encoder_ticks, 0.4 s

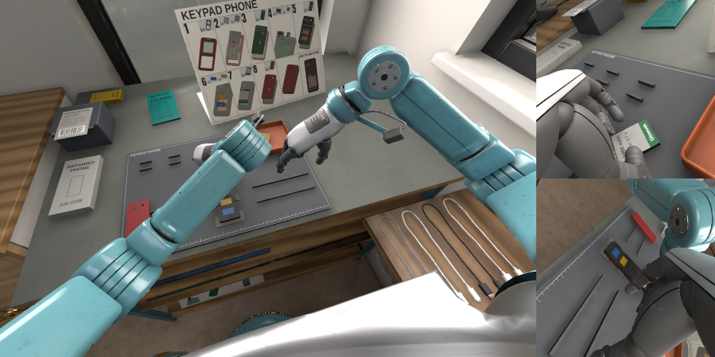R joints 47 47 -32 118 86 -84 -40, 419 -174 100, 11 0 -99, 0 100 0, 51, tips 15 1 124, 15 92 125, 6 43 74. L joints 49 -8 -56 83 -14 -113 115, 529 -2 22, 30 -16 -94, -46 -89 0, 21, tips 17 -22 107, 17 -72 108, 6 -43 74. Torso joints 295. Base. Camera 142 -20 480, 56 -16 -81, -28 -96 0
2579,2583,1680,3392,3023,1090,1592,51,15,1,124,15,92,125,6,43,74,2601,1955,1416,2994,1892,762,3353,21,17,-22,107,17,-72,108,6,-43,74,295,0,0,2048

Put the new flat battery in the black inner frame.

2579,2583,1680,3393,3023,1090,1593,51,16,1,124,15,92,125,6,43,74,2611,1974,1380,2982,1931,780,3391,21,17,-22,107,17,-71,107,6,-43,74,295,0,0,2048
